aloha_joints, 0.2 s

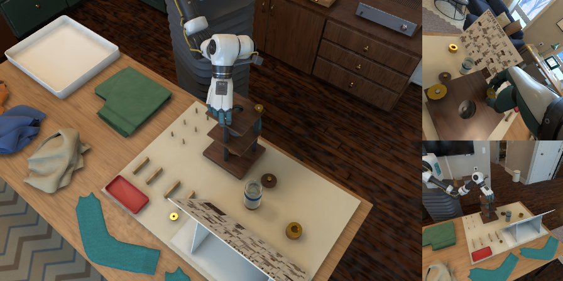R joints 44 2 86 -19 -98 28, 593 -303 288, 1 1 -100, 80 -60 0, 19, tips 14 29 124, 24 63 125, 6 63 125, -10 40 58, -21 40 52. Torso joints 417. Base. Camera 1193 -683 1199, -50 27 -83, 51 86 -3
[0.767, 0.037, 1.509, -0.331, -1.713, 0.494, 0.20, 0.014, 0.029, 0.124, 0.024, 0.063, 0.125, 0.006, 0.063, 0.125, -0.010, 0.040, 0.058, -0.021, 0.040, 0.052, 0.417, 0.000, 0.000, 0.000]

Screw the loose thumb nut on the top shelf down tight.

[0.859, -0.040, 1.283, -0.620, -1.793, 0.909, 0.04, 0.018, 0.054, 0.115, 0.022, 0.050, 0.121, 0.006, 0.051, 0.120, -0.010, 0.041, 0.057, -0.021, 0.040, 0.052, 0.417, 0.000, 0.000, 0.000]
